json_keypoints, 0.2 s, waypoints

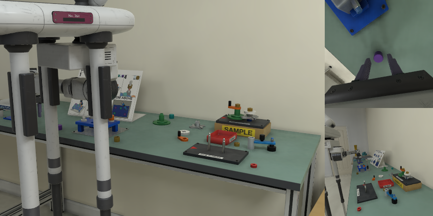R 328 680 40, -1 0 -100, 100 -9 -1, 46. Base. Camera -621 -1086 500, 73 65 -21, 67 -75 1
{"arm": {"points": [328.5, 680.0, 159.7, 295.3, 683.1, 39.9, 360.6, 677.1, 39.5]}, "base": [0.0, 0.0, 0.000]}

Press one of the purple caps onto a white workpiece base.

{"arm": {"points": [327.4, 679.7, 143.7, 294.3, 683.2, 23.8, 359.6, 677.1, 23.6]}, "base": [-0.3, 0.1, 0.000]}
